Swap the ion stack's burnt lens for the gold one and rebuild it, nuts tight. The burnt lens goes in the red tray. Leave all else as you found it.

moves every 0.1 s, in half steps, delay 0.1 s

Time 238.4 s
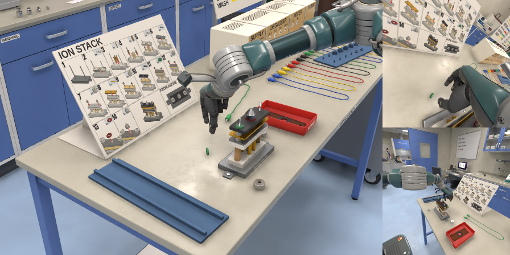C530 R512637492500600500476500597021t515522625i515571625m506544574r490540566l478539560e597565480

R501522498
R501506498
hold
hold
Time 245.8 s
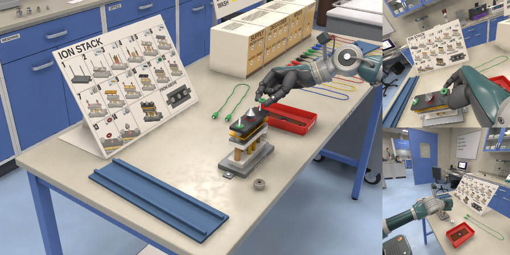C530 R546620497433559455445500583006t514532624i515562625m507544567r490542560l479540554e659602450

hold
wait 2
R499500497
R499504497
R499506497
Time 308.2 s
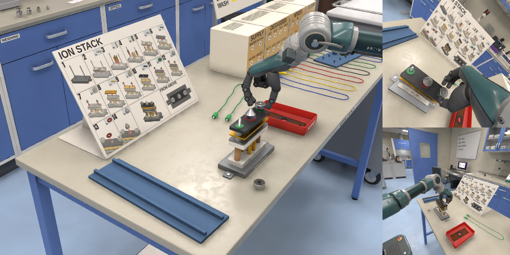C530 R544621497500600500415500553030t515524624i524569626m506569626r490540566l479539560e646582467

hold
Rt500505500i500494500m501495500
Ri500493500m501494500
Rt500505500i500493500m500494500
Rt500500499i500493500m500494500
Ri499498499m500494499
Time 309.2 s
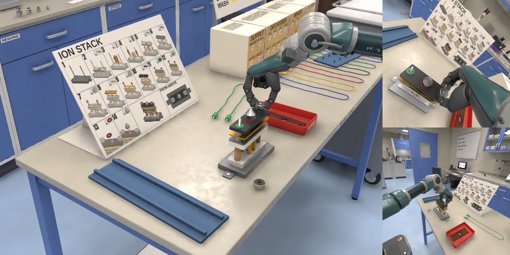C530 R544622497500600500416500554020t515528624i524562626m506562625r490540565l478539559e646582467

R501500498498552499500i498493498m500495498r500500497l501501497
R499500497498584499500r500500497
R499500497500600500500t502512497i498492497r500500497l500500498
R501500498500608500500t503513497i498491497m500495498r500500497l500500498
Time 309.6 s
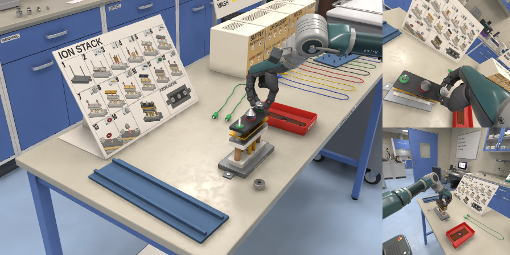C530 R544622497500600499445500584019t514528624i524562626m506562625r490540561l479540555e639578471

R501500498499614497500t504515496m500494497l500500498
R501500498499620497500r500501497l500501498e392448537
R501500498499622497500m500495498l500501498
R503500499499624497500e394456519
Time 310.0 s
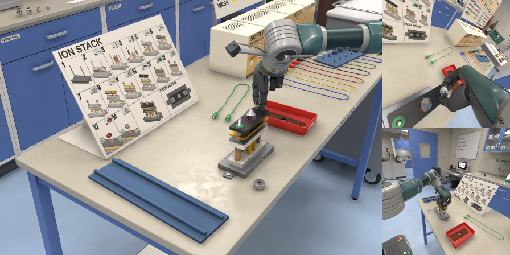C530 R544622497499600500526501597019t514528624i524562626m506561625r490541558l479541552e618568478

R501500496499624497500r500501499l500501499
R501500496499622497500e413458502
R501500496498622499500e425454496
R501498496498624499500r499502499e441460493
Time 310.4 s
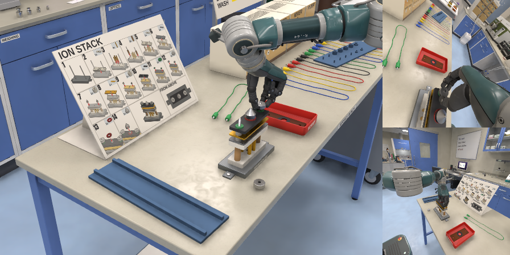C530 R545622497500600500591500541019t514528624i524562626m506562625r490542556l478542551e600560479

R501500496497624501500e460482495
R501500496497624501500
R499500496497624501500
R499500496497624501500e516516503
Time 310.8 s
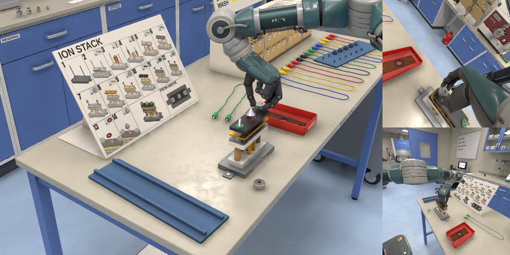C530 R545622497501600501589500454019t514528624i524562626m506562625r490543556l478542551e595559479

R499498496497624503500
R499498496499624504500
R499500496499622504500
R499498496499622504500
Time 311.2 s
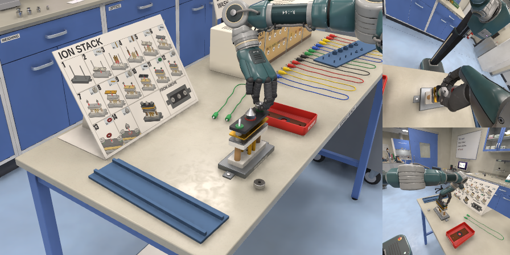C530 R545622496501600501519501402019t514528624i524562626m506562625r490543556l478542551e607563480

R499498497499624504500
R499498497499624504500
R499498497499622504500
R501498498499620504500
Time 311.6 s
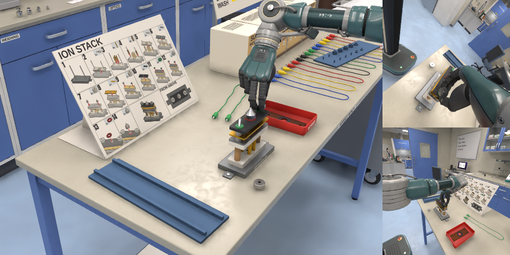C530 R544622497501600501436501423019t514528624i524562626m506561625r490543556l478542551e629573476

R501498498499616504500
R499498497499608504500
R499498497501594504500
R499496497501558503500
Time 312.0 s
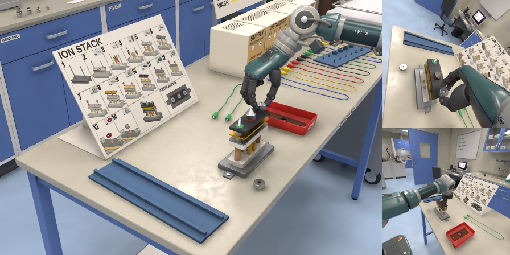C530 R544622497501600500400501494019t514528624i524562626m506562625r490543556l478542551e643582469

R499496497501522503500
R499498497
Rt504514497m500496499
Rt503511498i499493498m500497499
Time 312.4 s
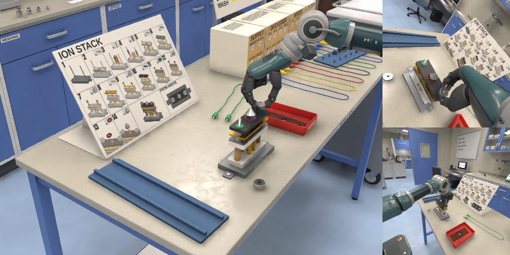C530 R544622497500600500401500511019t514528624i524562626m506561625r490543556l478542551e644582468

R499498496500496500500t501504499i500498499m500499499
R499498496500488500500t500500499i500501500m500501500
R501498496500454500500t500499500i500501500m500501500
R501500496501420498500t500499500i500502500m500502500
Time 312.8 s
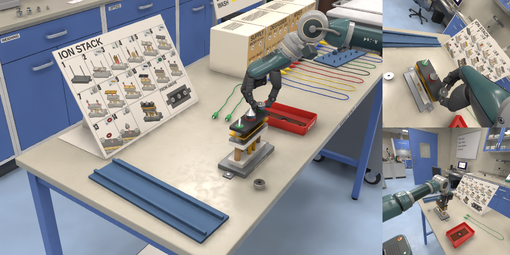C530 R544622497500600500400500503022t514526624i524563626m506562625r490543556l478542551e643581469

R501500496500398500500t500498500i500502500m500502500
R501498496500388500500t500496500i500506500m500505500r500499501l500499501
R501498498502382501500m500505500r500499502l500500503e404446535
R499498497502380501500t501499500r500498506l500499504
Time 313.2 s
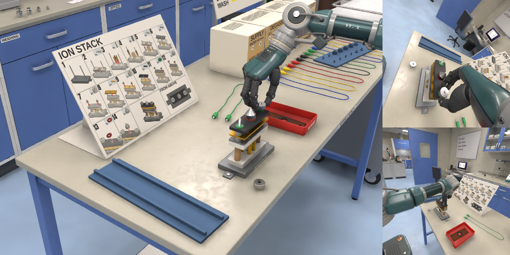C530 R544622496500600500425500434029t514523624i524567626m506567625r490543556l478541552e628572476

R501496498502380501500t501501500r500499504l501497504e389446523
R504500495501380498500r501497504l501498504
R503498497503380499500t500501500r500498504l501499503
R503500497503380499500r500499503
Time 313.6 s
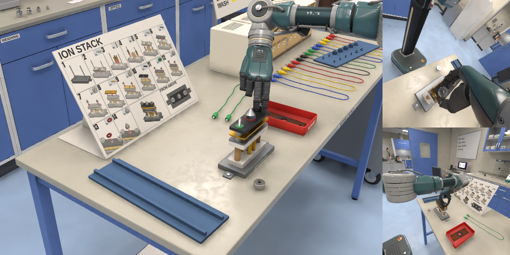C530 R544622496499600500503500400031t515524624i524569626m506569625r490540562l478539557e606564480

R503500499503380499500l500500502
R504498499503378497500r500501501e444476496
R504498499503378497500r500501501e464472494
R503498499504380499500r500501501e485474495
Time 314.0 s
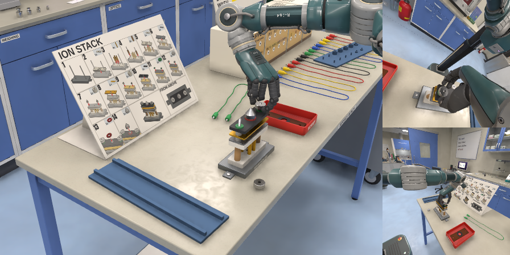C530 R544622496499600499579500439031t515524624i524569626m506569625r490540565l478539559e595559479

R503500499504380499500
R503498499504380499500r500500501
R503498499503380499500e538498500
R501498498503380499500
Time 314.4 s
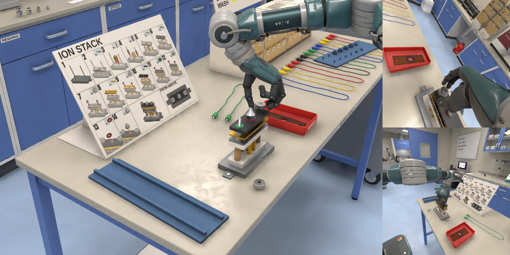C530 R545622497500600500598501522031t515524624i524569626m506569625r490540566l478539560e600557479

R501498498503380499500
R499500497502382501500
R499500497502382501500e602564492
R499498497502380501500
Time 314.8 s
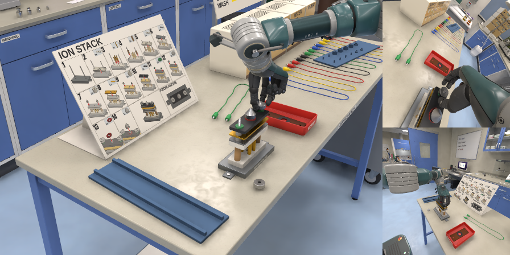C530 R544622497500600499546501589031t515524624i524569626m506569625r490540566l478539560e618564478

R501498498502382501500
R499498496502384501500
R499500496502388501500e592560459
R501498498501394503500
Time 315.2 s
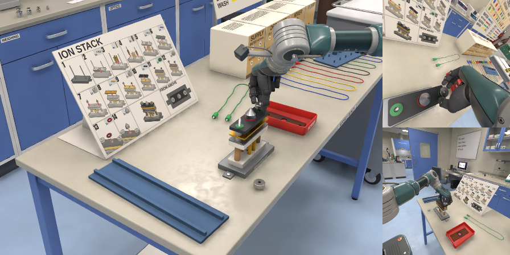C530 R544622497501600500462501593031t515524624i524569626m506569625r490540566l478539560e638579471

R503498499501410503500
R500496500501446504500
hold
hold
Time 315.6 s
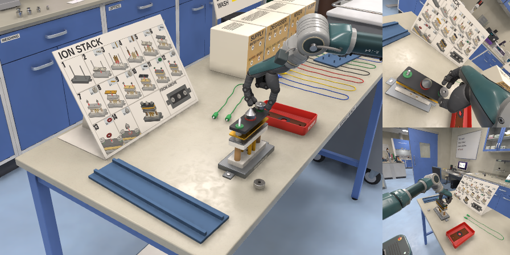C530 R544622497500600501421500561031t515524624i524569626m506569625r490540566l478539560e645582467

R501500496
Rt500503500i499495499m500497500
R501498496500500500500t500505500i499493499m500495500
Rt500505500i500494500
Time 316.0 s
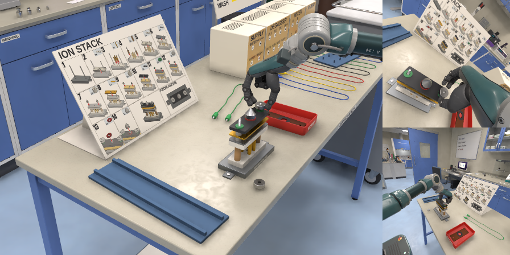C530 R544622497500600500421499561027t515525624i524567625m506567625r490540566l478539560e645583467

Rt500499500i500496500m500495500
Rt500499500i500496500m500495500
R501500498t500502500i500499500m501500500
Rt501511498i499496499m500497498r500500499l501500499
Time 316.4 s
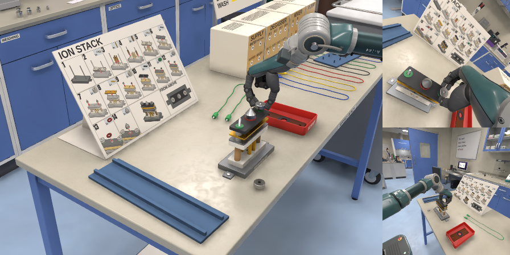C530 R544622497500600500421499561022t515525625i524562626m506563626r490540566l478539560e645582467

Rt502519495i499493498m500494497r500500497l501500497
R501500496500508500500t502522493i498490496m499491496
R501500498498544499500r500500497l501500497
R501500498498580499500t502521493i498489496m499489496r500500497
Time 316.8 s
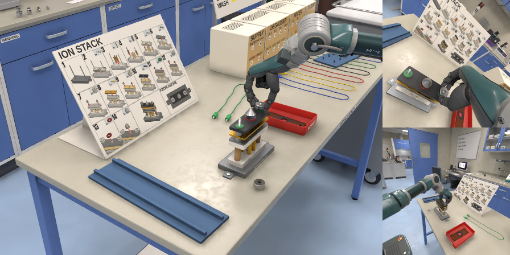C530 R544622497500600500424500565018t515529624i524562625m506563625r490540563l479539557e644582468

R501500498500600500500i498488496r500500497l501501498
R501500498500608500500m500490496r500500497l500500498
R501500498498612499500
R503500499499614497500r500501497l500500498e394450534
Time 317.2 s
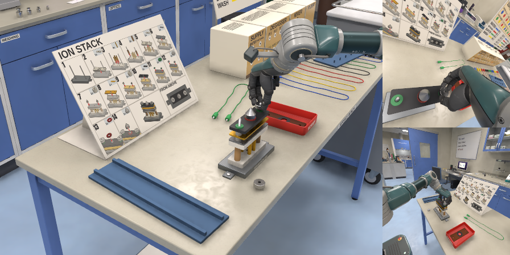C530 R544622497499600500487500599018t515529624i524561625m505562625r490540560l479539554e629573476

R503500499499614497500
R503498499499614497500
R503500497498614499500r499501499l500501499e410470510
R503500497498614499500e419460502
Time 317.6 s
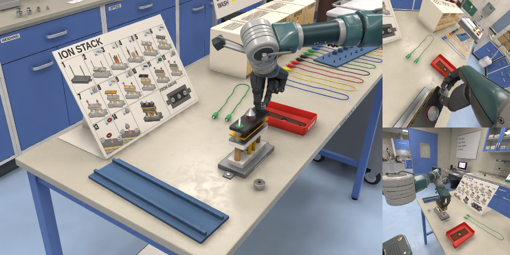C530 R544622497500600500564500577018t514529624i524561625m506562625r490541557l479540552e608565480

R502500494498614499500e427456496
R502500494498614499500m500491497r500501499l500501499e441466495
R502498494498612499500e460480495
R502498494497612501500
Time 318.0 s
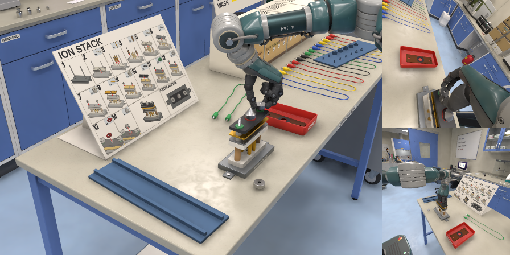C530 R545622497500600500600500504018t514529624i524561625m506562625r490542556l478541551e596558479

R502500494497612501500e487508502
R500500494499612502500
R500498494500612500500t506522493r500501499
R499498496499612502500
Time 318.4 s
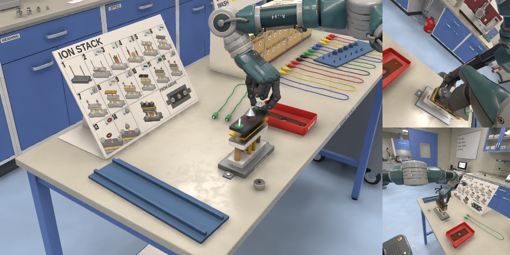C530 R545622497500600500571500429018t512529624i524561625m506562625r490542556l478541551e597560479

R497498495499612502500
R499498496499614502500e572516499
R499498496499614502500t510521493e588532496
R501498496499614502500
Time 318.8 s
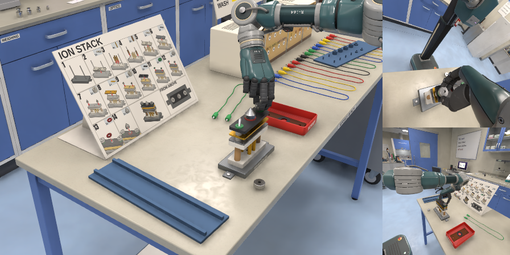C530 R544622496500600500496500400017t510530624i524561625m506561625r490543556l478541551e612565479

R503498499499614502500t513522493i497488496m500493497
R501498496499610502500
R501496496499576502500t515521493m500494497
R501496496499532502500
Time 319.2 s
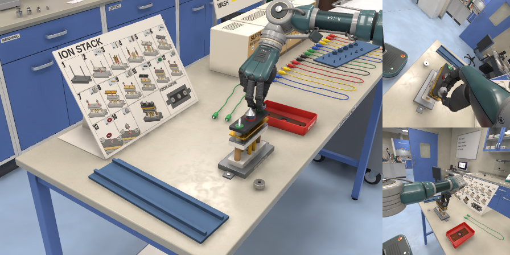C530 R544622497500600500426500432016t507530623i524561625m506560625r490543556l478541551e631573475

R502498494500508500500t518522493i497487495
R504498493
Rt516522493i498486495m500498499
Rt514519495i498488496
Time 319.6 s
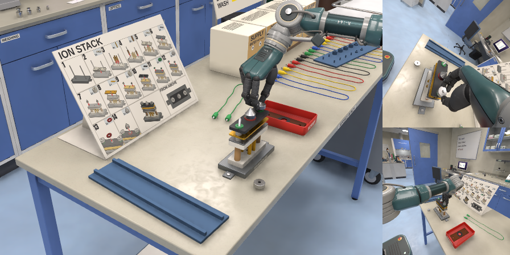C530 R543622497499600499421499438014t510530624i524561625m506557623r490543556l478541551e631574475

Rt506508499i499495499m500499500
Rt500499500i499500500m500500499
Ri500501500m500501500
Rt502499500i500502500m500502500
Rt502499500i500502500m500502500
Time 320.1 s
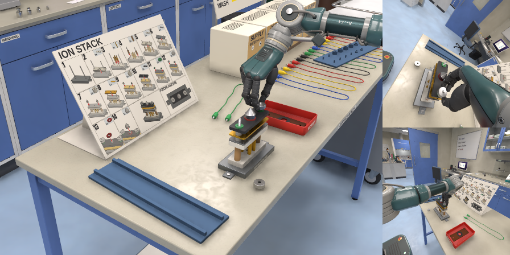C530 R544622497499600499421499438019t507527624i524563626m506559623r490543556l478541551e632574474

Rt503497500i500505500m500505500r500500501
R503500497503498499500t505493500i500508500m500512501r500499502l501498503
R501500496t506493500m500513501r500498506l501498505
Rt504497500m500507501r500499504l500499504
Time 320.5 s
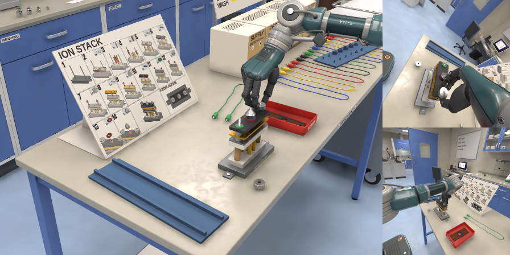C530 R544622496500600500422499438033t512522624i524570626m506569624r490542557l479540553e632574474

Rr500499506
Rr500499505l500500502
hold
Rl500500502
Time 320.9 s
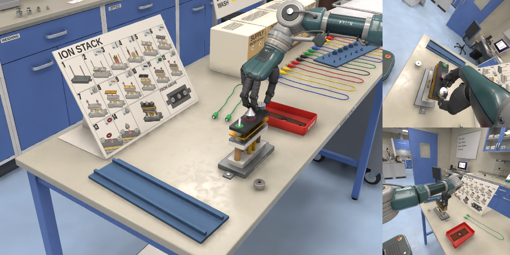C530 R544622496500600500422500438037t514520624i524572626m506573625r490540565l478540557e632574475

R501496496500498500500r500500501l500500502
R501478496500486500500
R501458496500468500500
R499452489502452501500l501500501
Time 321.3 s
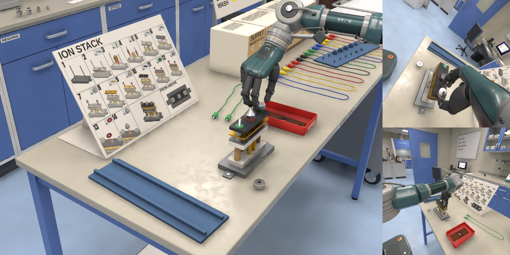C530 R544618496500600500429499429037t514521624i524572626m506573625r490540566l478539559e629572476

R499458478503444499500
R500476458501428498500e447466512
R498492436501408498500
R497498421501396498500
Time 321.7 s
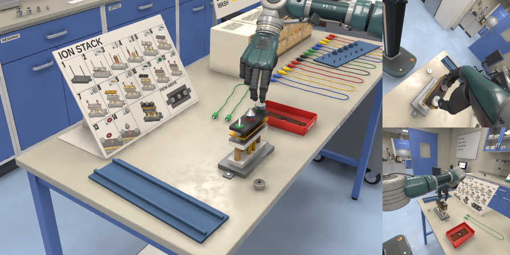C530 R544612489500600500475500403037t514521624i524572626m506573625r490540566l479539559e619566478

R495502414501390498500
R496504412500388500500
R496506412501386498500e432474502
R495506414501386498500e429472499
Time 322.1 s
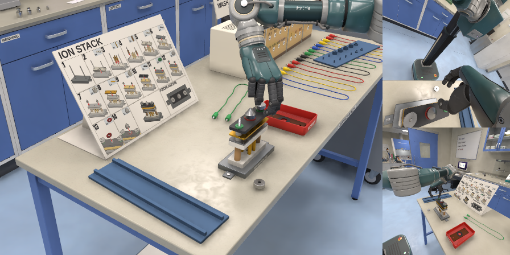C530 R542613471500600500554500416037t514521624i524572626m506573625r490540566l479539559e605561479

R497510416501388498500e432476496
R497532429500396500500e438490496
R499558447500406500500e444502496
R498586468500422500500e452518498
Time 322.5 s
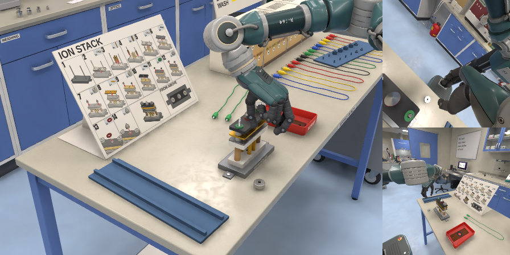C530 R541620456500600500597500477037t514521624i524572626m506573625r490540566l479539559e591558479

R499604483500438500500e460526499
R500596494500456500500e468530500
R501570496500470500500
R501536496500482500500
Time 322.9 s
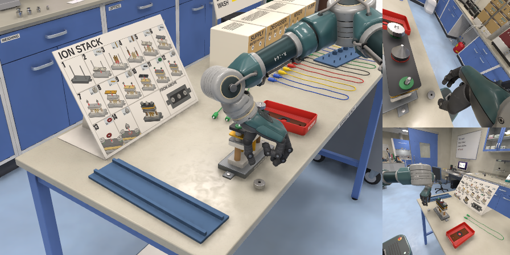C530 R541639455501600500599500513037t514521624i524572626m506573625r490540566l479539559e584563479

R501512496
hold
hold
R501516504
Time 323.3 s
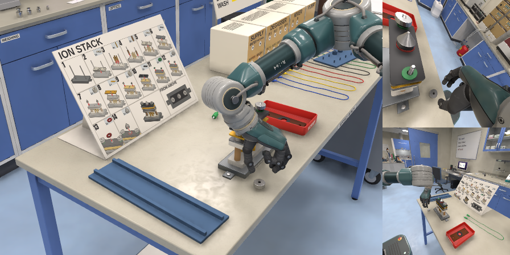C530 R541641454501600500599499516037t514521624i524572626m506573625r490540566l479539559e583564479

R499536508
R499546508500502500500
R500544506
R502536501
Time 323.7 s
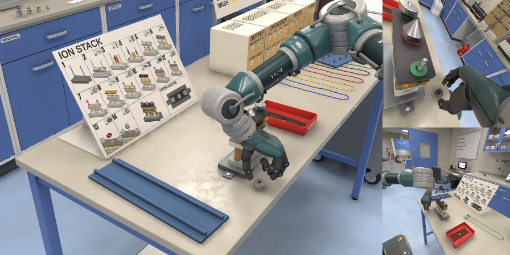C530 R541650456501600500599499515037t514521624i524572626m506573625r490540566l479539559e582567479

R501526498
R501514498
hold
hold
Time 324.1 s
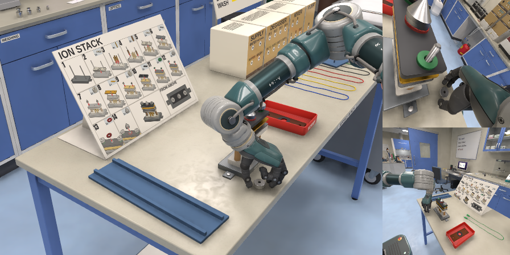C530 R541654457500600500599500515037t514521624i524572626m506573625r490540566l479539559e581569479

R501498496
Rt501502501i500496500m500498501
Rt501504501i500494500m500496501
Rt500505500i500494499m500495500
Rt500506500i500493500m500494500
Rt500505500m500494500
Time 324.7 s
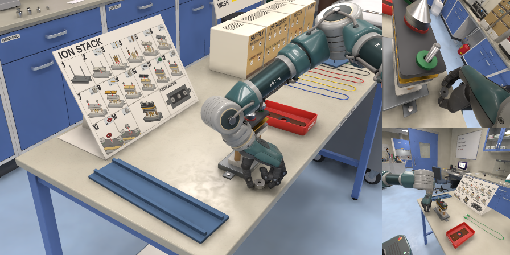C530 R541653457500600500599500515028t515525625i524566625m506568626r490540566l479539559e581569479

Rt500505500i500495500m500495500
R501498498t500500499i500499500m500494500
R501490498499498502500t500502499i499497499m500499499
R501476496501492503500t501510498i499494498m500497498r500500499l500500499
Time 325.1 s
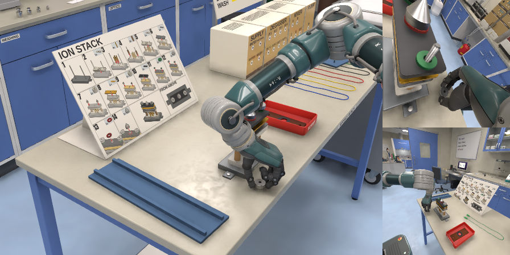C530 R541653457500600500599500516022t515526625i524562626m506562626r490540566l479539559e582569479

R501450496502480501500t501516497i499493498m500496498r500500497l500500497
R501426498500468500500t501515496i499493498m500495498e515462499
R501400498500456500500t502514496i498492498m500494498r500500497l501500497
R503382499503444499500t502515496m500493497r500500497
